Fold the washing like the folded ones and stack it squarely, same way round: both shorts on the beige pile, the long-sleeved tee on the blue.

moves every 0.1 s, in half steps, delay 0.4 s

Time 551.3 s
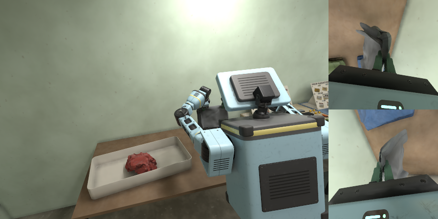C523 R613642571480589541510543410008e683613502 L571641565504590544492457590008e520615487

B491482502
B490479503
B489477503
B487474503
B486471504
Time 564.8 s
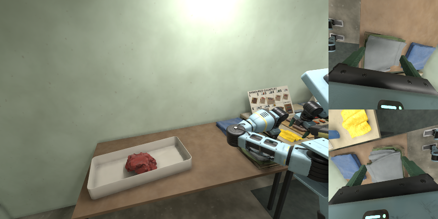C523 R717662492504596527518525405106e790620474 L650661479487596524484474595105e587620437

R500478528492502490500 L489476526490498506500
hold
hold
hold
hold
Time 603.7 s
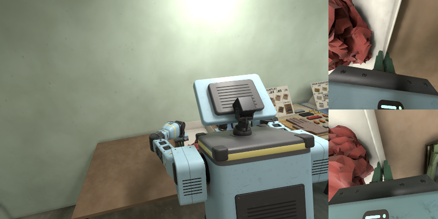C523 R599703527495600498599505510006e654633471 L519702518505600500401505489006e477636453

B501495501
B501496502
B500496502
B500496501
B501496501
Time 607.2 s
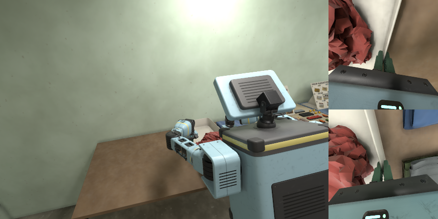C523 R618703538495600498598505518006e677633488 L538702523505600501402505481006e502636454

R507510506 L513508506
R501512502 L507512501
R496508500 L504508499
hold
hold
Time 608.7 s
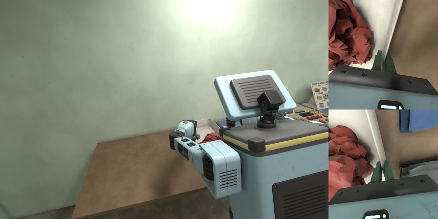C523 R621707540495600498598506518021e677635487 L542706525505600501402505482021e507638456

R500494500 L500492500
R500462500 L500462500
R500428500 L499428503
R500410500 L499410503
R499416498500502500505e510452503 L502416499500502500504e492454501
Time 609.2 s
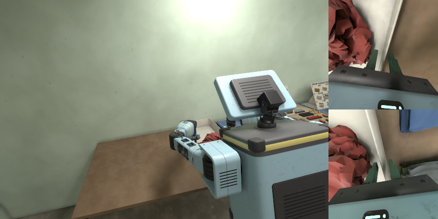C523 R621707540495600498598506518031e677635487 L542706525505600501402505482031e506638456

R497436499501512497500 L506438500498514501500
R494458500503522497504 L513460499496524501510
R492472501505528496500 L516472498494530502500
R490468502506528498505 L519468499495530504515
R491470499506528498500 L519470499495530504500
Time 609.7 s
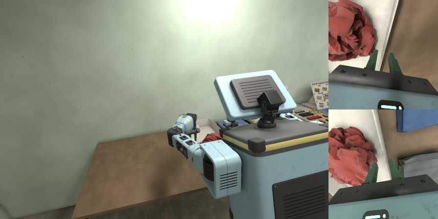C523 R621688540495600499598506517036e680624488 L542687525505600501402505483031e504628457

R491470499505528496506 L519470499495530504516
R491470499503528497500 L516472498495530504500
R491472499503528497504 L514472498495530504505
R492472501505528496500 L515472500497530503500
R492472501505528496505 L519470499496530501505
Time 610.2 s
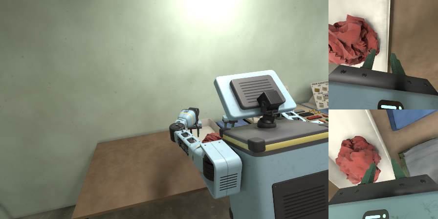C523 R619680540498600504600502491050e679620488 L547679525502600496401502510050e510624460

R492472501506528498500 L519470499494530502500
R494470500506528498506e489476500 L517470500495530504505
R493470499503528497500 L514472498495530504500
R491472499503528497504 L514472497495530504505
R489472500505528496500 L516470496495530504500
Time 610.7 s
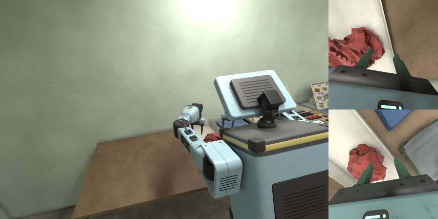C523 R616672540503600508594500466060e676616488 L551671525497600492407501538060e517620462

R491472499505526496500 L516472498497528503500e521476504
R496482500504516499500 L510484498499516503500
L504494500500506500500
L500500500
hold
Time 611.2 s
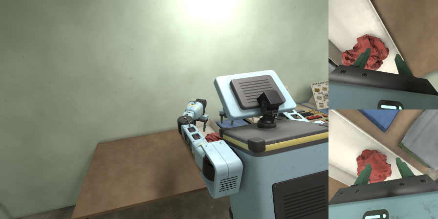C523 R614665540509599511582499442070e671611488 L555663524491599489422500562070e523615463

R502500499498500501500 L500502500499498498497
R507496491496508506500 L503512497498490490500
R515492483493516509500 L506522493496482480496
R518488480492520512500 L504528490495478476500
R515488479490520513500 L506526489494476474497
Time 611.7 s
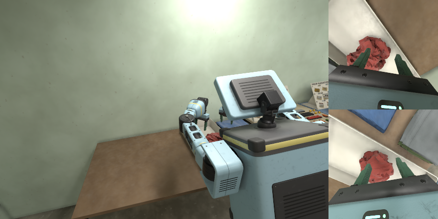C523 R614663540509599511579500439070e671611488 L556662524490599489425500566070e523614463

R514488477490520513500 L507526491494478474500
R515490479490520513500 L507526491496478474496
R515490479490518513500e537496491 L507528491496478474500
R517488478490518513500 L506528493494478474497
R517486478492520512500 L506526493494478474500
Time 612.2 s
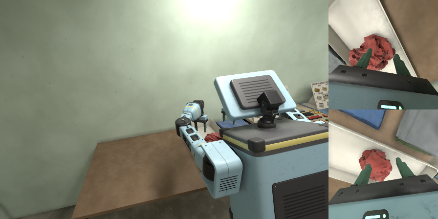C523 R617661535501600504569502427070e680611487 L558668522511598485416517551061e515621462

R515486479492520512500 L508524493496476474497
R515490479490520513500 L508526493496476474500
R515488479490520513500 L506524493494478474497e469532476
R516488481490520513500 L504524494494478474500
R516488481490518513500 L506524493496478474497
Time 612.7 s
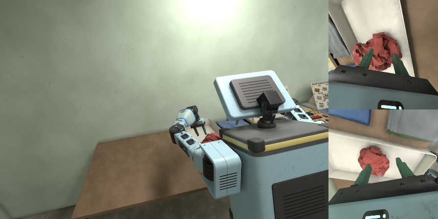C523 R622657529489599497554503416070e690611485 L559675520537592486414540532051e506632457

R516490481490520513500 L506528493496478474500
R515486483492518512500 L504520494495480476500
R509492490495510509500 L503512497496486484500
R503498497499504503500
hold
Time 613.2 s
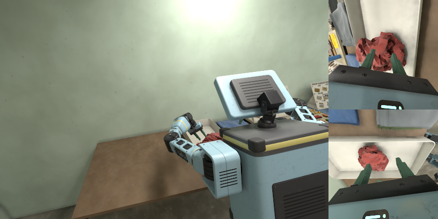C523 R626655524477597491538501407070e700613481 L561682518560579492422561512045e498642450

R500500500
hold
hold
hold
L498502501
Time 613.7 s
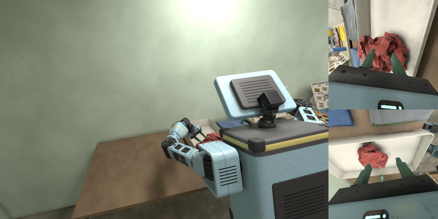C523 R627653522472595491531500405070e702613480 L561684517568573495427568505045e496645448

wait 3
L513518501500500500504
L527536502
L532544500
L532542500
L532540500
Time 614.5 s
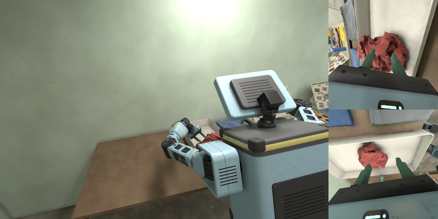C523 R627653522472595491531500405070e702613480 L561685517568573495427568505045e496645448

L532540500
L532540500500500500504e520514507
L532536498
L519522499
L506506500502500499497
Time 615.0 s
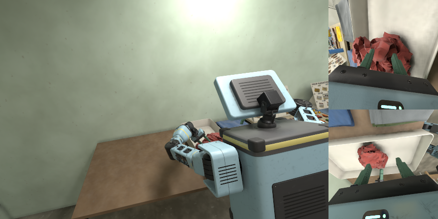C523 R627653522472595491531500405070e702613480 L570696517568573495427568505049e503651450

hold
hold
hold
hold
hold
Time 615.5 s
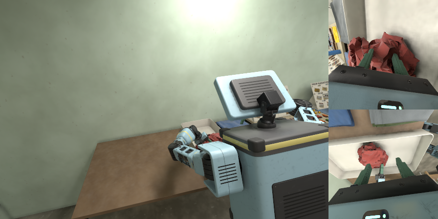C523 R627653522472595491531500405070e702613480 L575702517568573495427568505050e505653451

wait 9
L500502500500500500490
L500502500500500500490
hold
hold
L500500500500500500493
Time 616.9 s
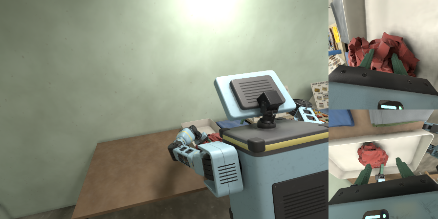C523 R627653522472595491531500405070e702613480 L575702517568573495427568505050e505653451

hold
hold
hold
L500500500500500500491
hold
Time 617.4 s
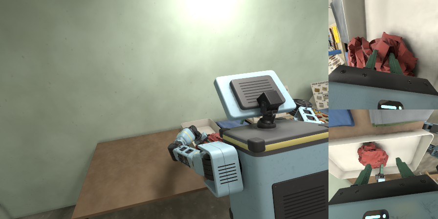C523 R627653522472595491531500405070e702613480 L575702517568573495427568505034e505653451

hold
hold
L501500502500500500492
hold
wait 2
L500500500500500500493
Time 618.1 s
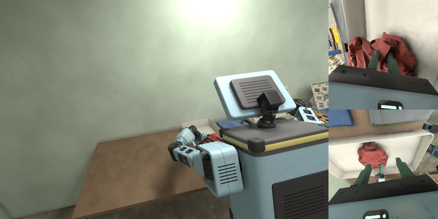C523 R627653522472595491531500405070e702613480 L575702517568573495427568505018e505653451

hold
L500500500500500500497
hold
hold
hold
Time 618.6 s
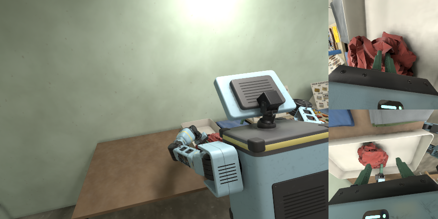C523 R627653522472595491531500405070e702613480 L575702517568573495427568505011e505653451

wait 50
R518494486499508507500 L498468501
R538486472497514514500 L497438499
R549482467497518519500 L496420500
R546486471495518519500 L497420497
R545486471494518517500 L494420500e484456504
R543484472496516517500 L492422501500500500500
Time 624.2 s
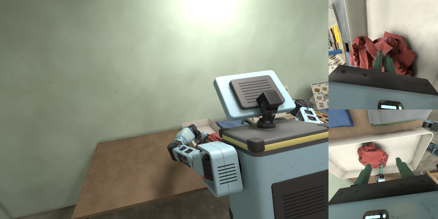C523 R631652519467594491526500403070e709614476 L574696518568573496427568505008e503651451

R535484475497514514500 L494422500507500501500
R528490478497512510500 L497424499516500502500
R523488482500510506500 L499420503520500503500
R521486483500508506500 L499422503520502503500
R519484484500510506500 L499422503520502501500
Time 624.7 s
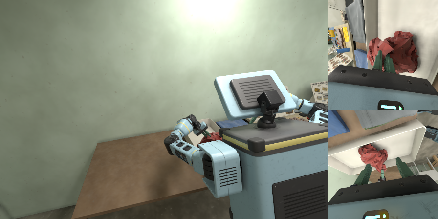C523 R642647511451587495510500401070e725617464 L573675517567574497426567506008e499640452

R519484484500510506500 L499424503522500500500e483462494
R520486481500510506500 L499422503522500502500
R520488481499510507500 L498418501522500502500
R521488483499510507500 L499420498520500501500
R520486485500508506500 L498420501520500501500
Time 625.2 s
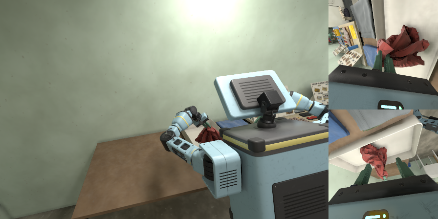C523 R648644507446584500501501400070e732617455 L573654518566574511425564519008e494631450

R520484485500508506500 L498422501520500503500
R522486485500510506500 L497420499522502502500
R521486483500510506500 L497422499522502502500e493460494
R521484483500510506500 L497422499520500503500
R521484483499510507500 L498420501520500503500
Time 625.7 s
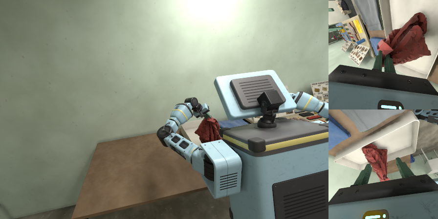C523 R653640502441580505492501400070e738618447 L572633518565572525424558531008e491622449

R519486484499510507500 L498420501520500501500
R514488486500508506500 L500422500520498503500
R509488490502506506500 L500422500520496503500
R506488489502504506500 L500422500519494503500
R506488489501504504500 L499420503519494503500e509452496
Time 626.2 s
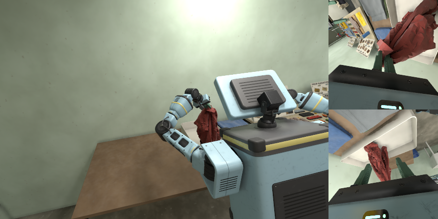C523 R659636498437577511482500402070e742618437 L572612518564567538423549542008e491612448

R507488491501504504500 L501418504519494505500
R505490491500504506500 L501418504519494505500
R507490491500504506500 L500420500519494503500
R506490489501506504500 L498420501519494503500
R506490489501506504500 L498420501519494503500
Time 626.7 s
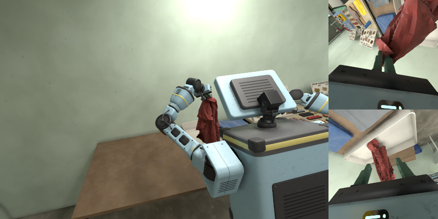C523 R661633495434573516478501403070e744618431 L572591518559561552420538546008e493601447

R507490491501504504500 L500420500519494505500e516452491
R507488491502504506500 L500422500519494505500
R505488491502504506500 L500422500519494505500
R505490491500504504500 L497422503519494503500
R504490490500506504500 L499418503519494503500
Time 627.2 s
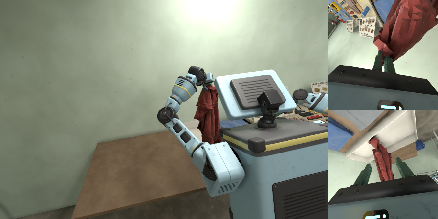C523 R663630492432570519473500404070e746619426 L572570518554554565416527547008e497590446

R506490489502506506500 L499420503519494503500
R506490489502504506500 L503420501519494505500e527458487
R509490490501504504500 L501422504519494505500
R507488491501504504500 L501422502519494503500
R507488491502504506500e502510484 L501420502519494503500
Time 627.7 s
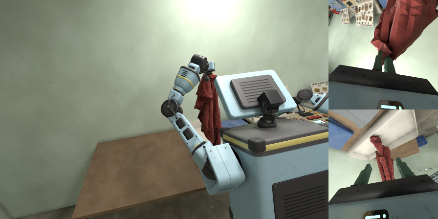C523 R664627490429567524469500405070e747619420 L572549519548545576413516546008e504580444

R504490490500506506500 L500418500519494505500e536460483
R506490489500506504500 L501420497519494505500
R507488491501504504500 L501422493519494503500
R504496494 L497458499512496502500
L498486501506498500500
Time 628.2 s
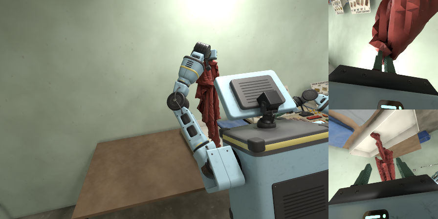C523 R666625487428563527464500407070e748621416 L572528520542534584410505543008e513569440

hold
hold
hold
hold
hold
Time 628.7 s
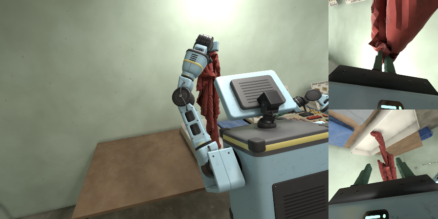C523 R667623486427562529463500407070e748621413 L572518519539527588409500540008e517565438

hold
L500498500
hold
hold
hold
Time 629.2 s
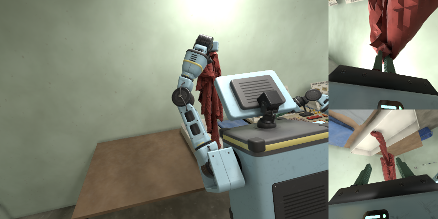C523 R667623486427562529463500407070e748621413 L572518519539527588409500540008e517565438

hold
hold
hold
hold
hold
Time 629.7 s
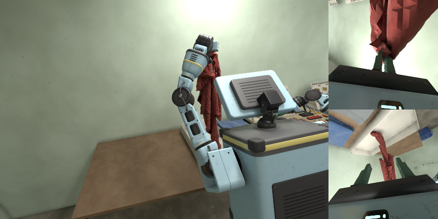C523 R667623486427562529463500407070e748621413 L572518519539527588409500540008e517565438

hold
hold
L497472497507498497500
L494444496513498495500
L493430492517498493500
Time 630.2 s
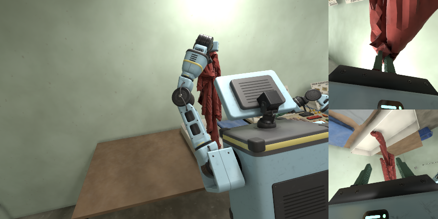C523 R667623486427562529463500407070e748621413 L572518519539527588409500540008e517565438

L493432492517498493500
L493432492519496493500
L493434492519496493500
L491434493517496495500
L491434493517498495500
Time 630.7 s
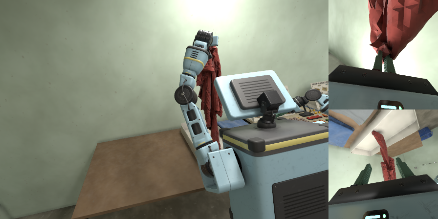C523 R667623486427562529463500407070e748621413 L570505518539516591408500539008e522561436

L492434490519498493500
L492440490517496493500
L495462493511498496500
hold
L497498503
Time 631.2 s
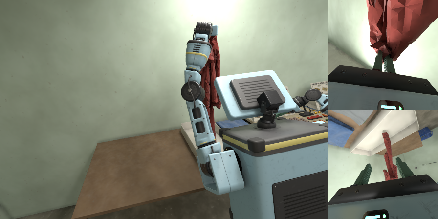C523 R667623486427562529463500407070e748621413 L568488516537500593407500537008e530555431

hold
hold
hold
hold
L500498500
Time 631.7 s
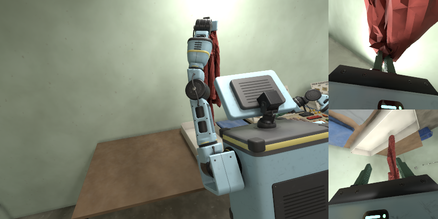C523 R667623486427562529463500407070e748621413 L567484516536495593407500536008e534554430

L500496500
hold
hold
hold
hold
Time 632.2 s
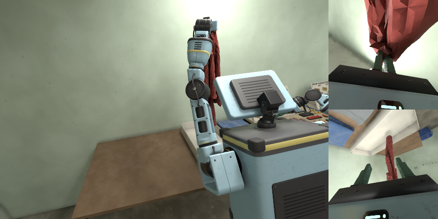C523 R667623486427562529463500407070e748621413 L567484515536495593407500536008e534553430

hold
B500501500
B500503500
R499500498 B499504500
B499506500
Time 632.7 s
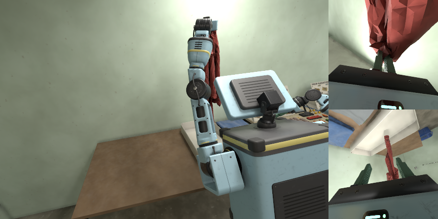C523 R667623486427562529463500407070e748621413 L567483515536495593407500536008e535553429

B498509500
B498511500
B498513500
B497515500
B497517500
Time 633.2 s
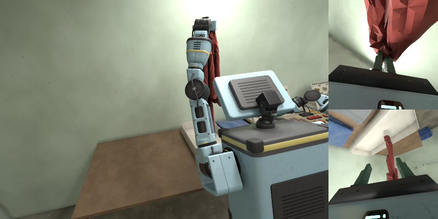C523 R664623485427562529463500407070e746621412 L565483514536495593407500536008e532553429

B497518500
B496520500
B496522500
B496525500
B495526500
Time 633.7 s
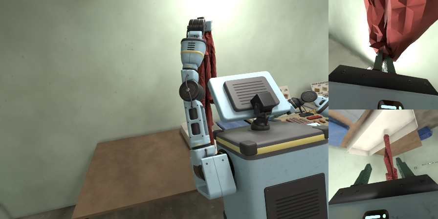C523 R656623482427562529463500407070e738621409 L557483511536495593407500536008e524553426

B495528500
B495529500
B495531500
B494532500
B494533500
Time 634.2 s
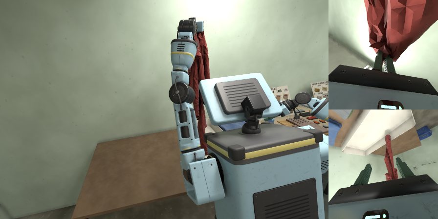C523 R644623477427562529463500407070e725621404 L544483507536495593407500536008e512553421

B494534500
B493536500
B493537500
B493538500
B493538500
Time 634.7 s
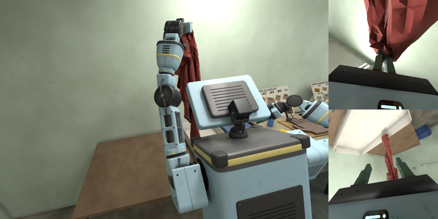C523 R627623471427562529463500407070e709621398 L528483500536495593407500536008e495553414

B493539500
B493540500
B493541499
B493541499
B493541500
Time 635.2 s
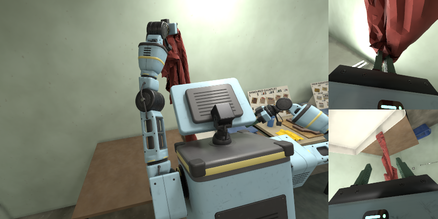C523 R608623463427562529463500407070e689621391 L509483493536495593407500536008e476553407

B493541500
B492541500
B492541500
B493541500
B493541500
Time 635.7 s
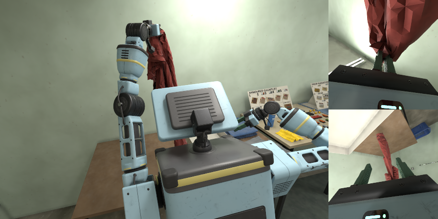C523 R587623455427562529463500407070e668621382 L488483485536495593407500536008e455553399

B493540500
B493540500
B493539500
B493539500
B493538500
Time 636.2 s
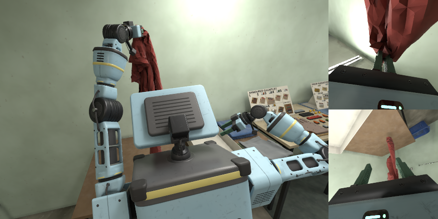C523 R566623448427562529463500407070e647621374 L467483477536495593407500536008e434553391

B493537500
B493535500
B494534500
B494533500
B494532500
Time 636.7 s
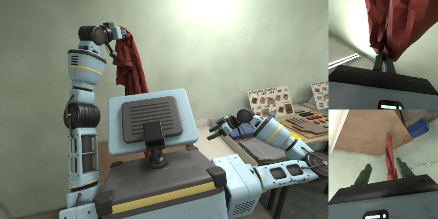C523 R546623440427562529463500407070e628621367 L447483469536495593407500536008e414553384

B495531500
B495530500
B495528500
B495526500
B496524500
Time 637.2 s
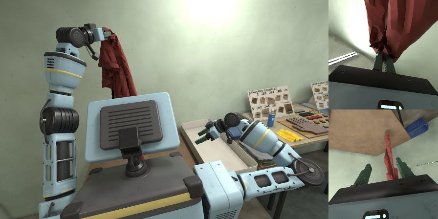C523 R530623433427562529463500407070e611621361 L431483463536495593407500536008e398553377

B496522500
B496520500
B497519500
B497517500
B497515500
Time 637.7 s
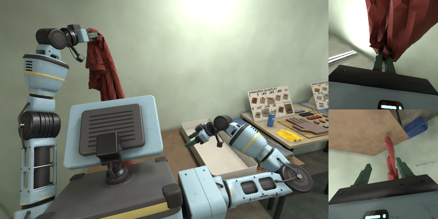C523 R517623429427562529463500407070e598621356 L417483458536495593407500536008e385553372

B498513500
B498511500
B498508500
B499506500
B500504500
